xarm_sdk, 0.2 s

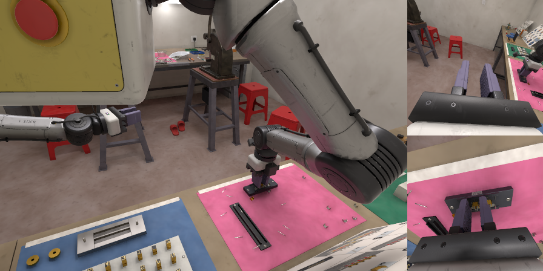R 229 -458 35, 0 0 -100, 32 -95 0, 18. L 371 -43 221, 56 -83 0, -83 -56 0, 24. Base. Camera -339 -189 554, 86 -11 -51, -10 -99 3
right.set_servo_cartesian([228.6, -458.4, 34.6, 180.0, 0.1, 18.5])
right.set_gripper_position(165)
left.set_servo_cartesian([371.5, -43.3, 221.0, -71.3, -89.9, -164.9])
left.set_gripper_position(213)
base.move(0.0, 0.0, 0.0)

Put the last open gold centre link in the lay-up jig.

right.set_servo_cartesian([225.8, -457.0, 42.6, 180.0, 0.1, 20.0])
left.set_servo_cartesian([371.5, -43.4, 221.0, -69.4, -89.9, -166.9])
